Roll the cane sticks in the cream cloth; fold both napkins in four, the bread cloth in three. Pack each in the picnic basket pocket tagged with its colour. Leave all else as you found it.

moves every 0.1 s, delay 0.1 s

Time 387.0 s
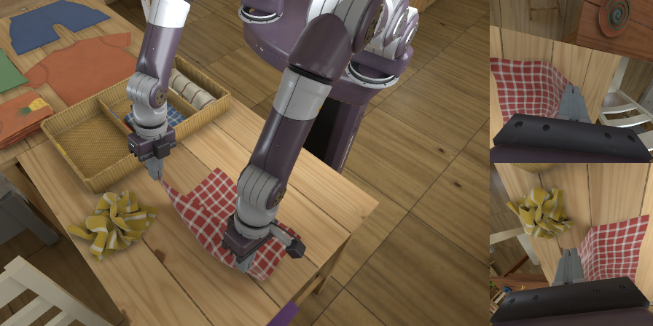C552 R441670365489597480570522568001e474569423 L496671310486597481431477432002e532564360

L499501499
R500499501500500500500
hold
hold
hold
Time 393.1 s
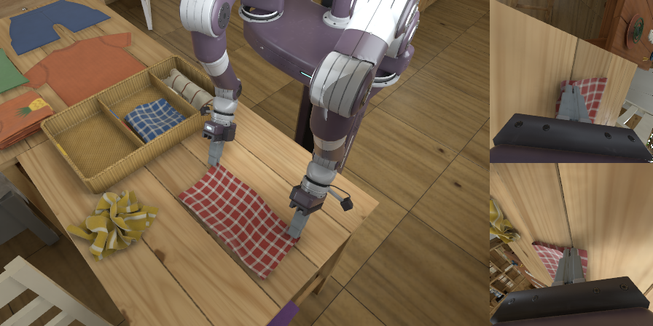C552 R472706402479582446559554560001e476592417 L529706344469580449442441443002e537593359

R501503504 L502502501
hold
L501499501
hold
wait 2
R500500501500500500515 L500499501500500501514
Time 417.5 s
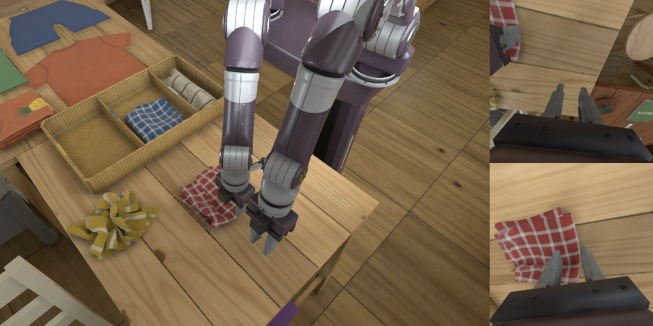C552 R490702363495600506569508428037e498592406 L506678324485597480570496429030e536562366

hold
hold
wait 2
L499498502
L498498503
hold
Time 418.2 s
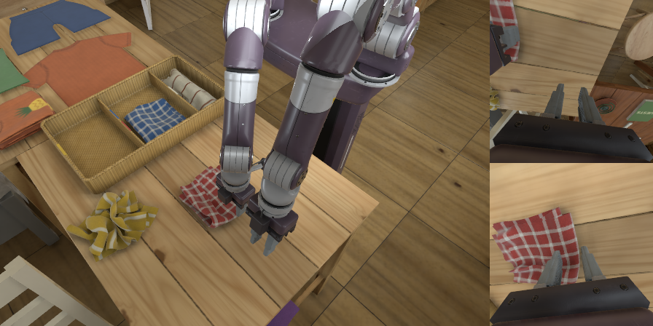C552 R490702363495600505569507428037e498593406 L506678324486597480570496429030e536562366

hold
hold
R499501501499500500500
R498504502499500499509
R497507503498500499500 L500499502
R497508503498500499500
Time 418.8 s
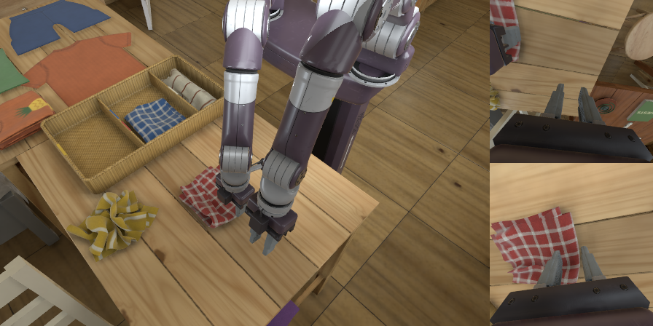C552 R489703363496600505569506428037e497593406 L506678325486597480570496429030e536562366

R498510503
R499511503499500499500
R500509503
R500506501
R500504500
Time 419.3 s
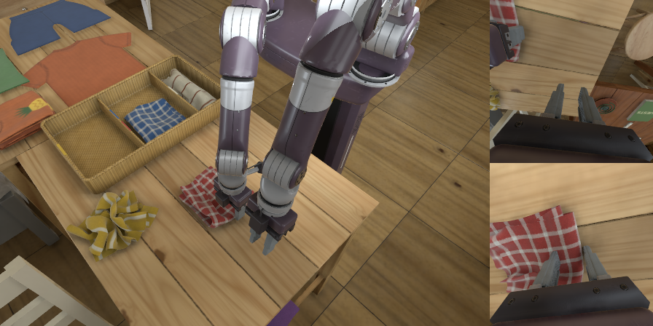C552 R488709364498600503569504428046e496597406 L506678325486597480570496429030e536562366

R501503501
R501502502
R500501501
hold
R500501502
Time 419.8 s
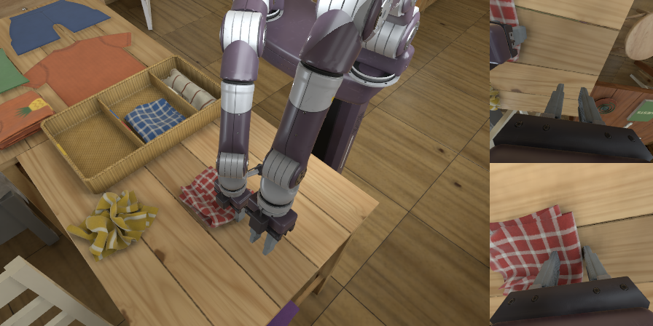C552 R488711364497600503570504428046e496599405 L506678325486597480570496429030e536562366

hold
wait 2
R499501502500500500492
R498501503
R498501504500500500494
R498501504
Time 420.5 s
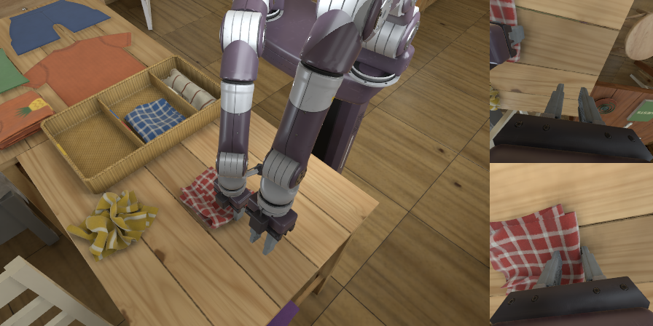C552 R488711365497600503570504428033e496599406 L506678325486597480570496429030e536562366

R498501504500500500494
R498501505
R498501504500500500495
R498501504501500500500
R498501504501500500495
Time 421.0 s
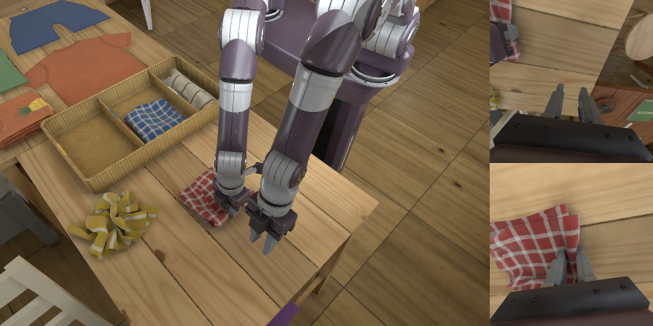C552 R487711366497600503570505428022e495598406 L506678325486597480570496429030e536562366

R497501505
R497501504500500501494
R497501504501500501500
R498501504501500501495
R498501505501500501500
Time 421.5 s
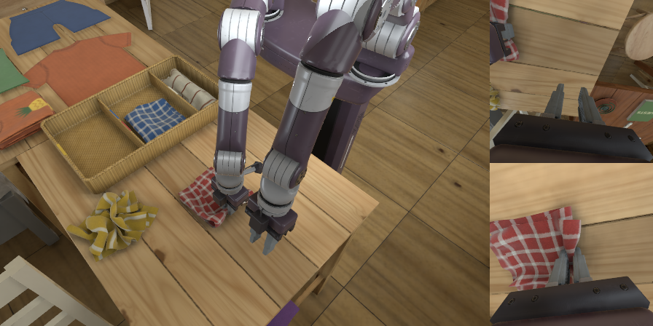C552 R486711367496600505570506429010e495598406 L506678325486597480570496429030e536562366

R498501505501500501495
R498501504501500501495
R498501504
R498501504
hold
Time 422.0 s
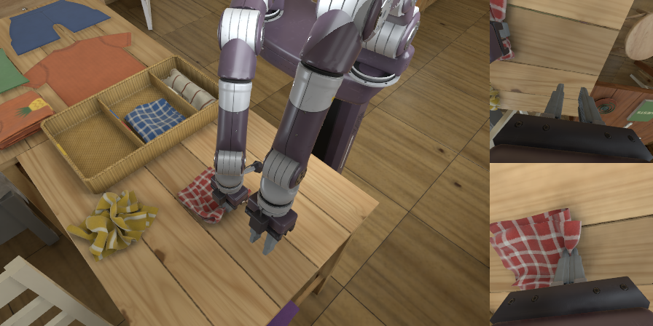C552 R485711368494600505570508429003e495598406 L506678325486597480570496429030e536562366

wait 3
R499500503
R499498503
R499494503
R499490503
R500486503
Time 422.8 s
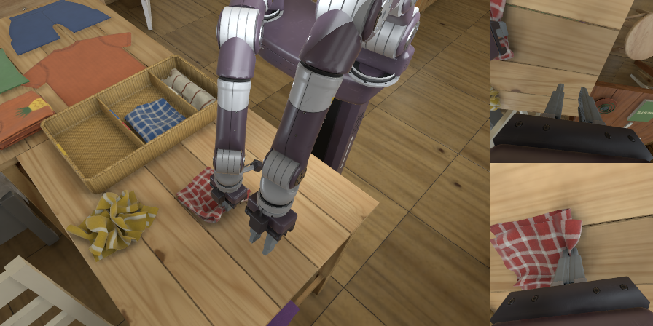C552 R484710368494600506570508429003e495597406 L506678325486597480570496429030e536562366

R500485504
R500484504500500499500
R499482505
R498480505499500499500
R498479506
